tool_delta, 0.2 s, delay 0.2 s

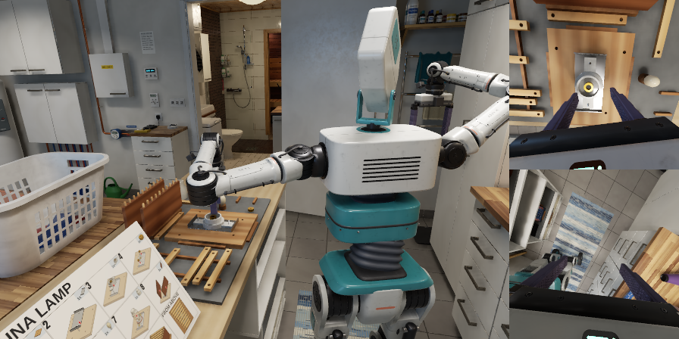R 709 327 1317, 0 100 0, 100 0 9, 128. L -169 540 1142, 0 100 0, 4 0 100, 78. Base. Camera 647, -1 33 94, 100 3 0

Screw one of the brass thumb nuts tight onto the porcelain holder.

R500500500 L453552512500500410482 B500500500
